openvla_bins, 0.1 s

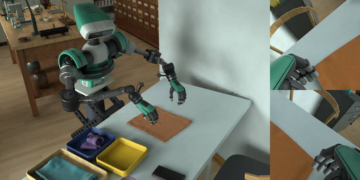R 90 169 1713, 13 81 58, 84 22 -49, 46, tips 15 16 125, 21 77 125, 4 77 125, -13 77 121, -27 79 110. L 258 74 1874, -6 91 41, -65 -34 68, 45, tips 15 -17 124, 21 -77 125, 4 -77 125, -12 -77 122, -28 -80 109. Base. Camera 1075, -6 -88 -47

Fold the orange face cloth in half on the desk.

136 133 125 128 131 133 122 128 128 128 128 128 128 128 128 128 128 128 128 128 128 128 135 135 121 129 125 128 120 128 128 128 128 128 128 128 128 128 128 128 128 128 128 128 128 128 128
